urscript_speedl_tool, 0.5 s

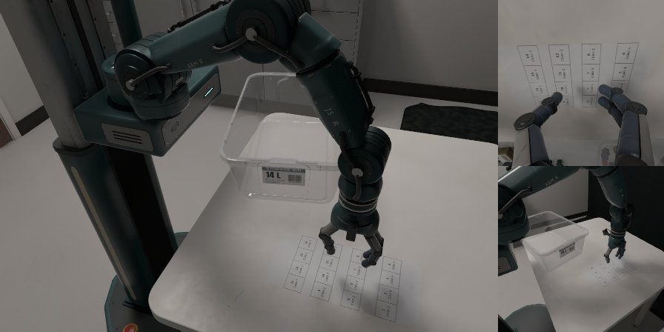R 146 564 426, 0 100 0, 94 -1 -35, 48, tips 0 -33 122, 10 30 123, -10 30 123. Camera 1366, -4 63 78, 100 7 0

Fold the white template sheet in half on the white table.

speedl(in_tool([0.001, 0.002, 0.010, 0.00, 0.01, 0.03]), a=5)
rq_move(135)
set_thumb([0.000, 0.000, 0.000])
set_index([0.000, 0.000, 0.000])
set_middle([0.000, 0.000, 0.000])
